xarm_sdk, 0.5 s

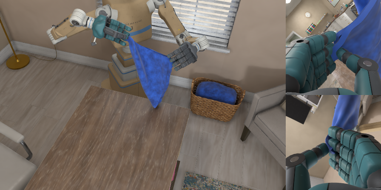R 563 -270 1268, 57 76 -31, -79 41 -45, 0, tips 0 -23 177, 43 -1 182, 14 -1 182, -14 -1 182, -43 -1 182. L 726 -38 1117, 29 -96 0, -66 -19 -73, 0, tips 0 18 180, 43 -4 184, 14 -5 184, -14 -4 184, -43 -4 184. Camera 1728 -751 2145, -61 31 -73, 45 89 0
right.set_servo_cartesian([562.5, -269.9, 1268.0, -124.9, 56.6, -67.2])
right.set_gripper_position(0)
right.move_thumb(0.0, -22.6, 177.0)
right.move_index(42.7, -0.6, 181.9)
right.move_middle(14.2, -0.6, 181.9)
right.move_ring(-14.2, -0.6, 181.9)
right.move_little(-42.7, -0.7, 181.8)
left.set_servo_cartesian([726.1, -37.9, 1116.9, -90.1, -43.3, -163.4])
left.set_gripper_position(0)
left.move_thumb(0.0, 18.0, 179.9)
left.move_index(42.7, -4.4, 183.8)
left.move_middle(14.2, -4.5, 183.8)
left.move_ring(-14.2, -4.5, 183.8)
left.move_little(-42.7, -4.4, 183.7)

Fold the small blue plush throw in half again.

right.set_servo_cartesian([554.2, -270.0, 1228.8, -136.9, 67.4, -83.3])
right.move_thumb(0.0, -9.1, 172.0)
right.move_index(42.7, -6.7, 178.7)
right.move_middle(14.2, -6.4, 178.6)
right.move_ring(-14.2, -6.7, 178.7)
right.move_little(-42.7, -6.7, 178.7)
left.set_servo_cartesian([760.2, -9.7, 1181.9, -90.8, -23.5, -155.7])
left.move_thumb(0.0, -6.5, 168.6)
left.move_index(42.7, 5.5, 179.2)
left.move_middle(14.2, 5.5, 179.2)
left.move_ring(-14.2, 5.5, 179.2)
left.move_little(-42.7, 5.5, 179.2)
